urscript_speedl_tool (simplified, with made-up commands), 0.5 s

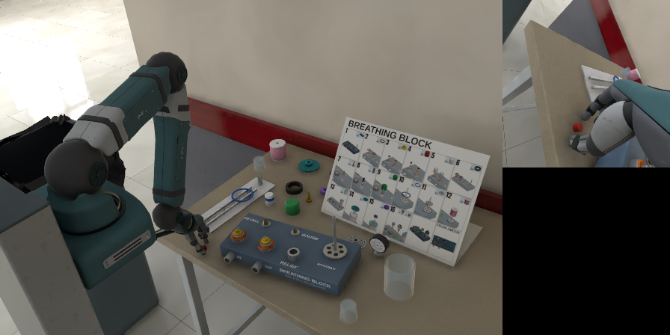R -255 980 1122, 24 97 -3, 12 0 99, 17, tips 15 24 124, 15 69 125, 6 44 74. Base. Camera 996, -6 54 84, 99 12 0

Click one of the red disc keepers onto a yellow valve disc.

speedl(in_tool([0.003, 0.000, 0.002, 0.00, 0.00, 0.00]), a=5)
rq_move(220)
set_thumb([0.001, 0.007, -0.001])
set_index([0.001, -0.008, -0.001])
set_middle([0.000, 0.000, 0.000])
set_base([0.000, 0.000, 0.000])
